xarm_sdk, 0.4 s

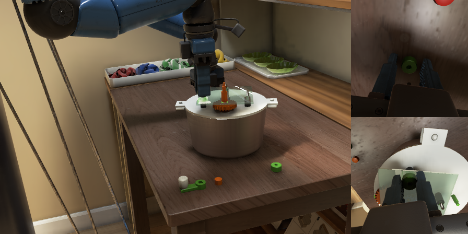R 399 -100 166, 0 0 -100, 13 99 0, 23. L 498 166 19, 0 0 -100, -100 -2 0, 37. Base. Camera 129 -961 447, 21 91 -36, 96 -25 -8
right.set_servo_cartesian([398.5, -99.8, 165.8, -179.8, -0.2, 172.7])
right.set_gripper_position(204)
left.set_servo_cartesian([497.8, 166.5, 18.8, 179.9, -0.1, -88.9])
left.set_gripper_position(331)
base.move(0.0, 0.0, 0.0)

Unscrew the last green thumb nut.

right.set_servo_cartesian([398.4, -100.0, 166.5, -179.8, -0.2, 186.4])
right.set_gripper_position(339)
left.set_servo_cartesian([497.9, 166.5, 18.7, 179.9, -0.1, -88.8])
base.move(0.1, 0.2, 0.0)
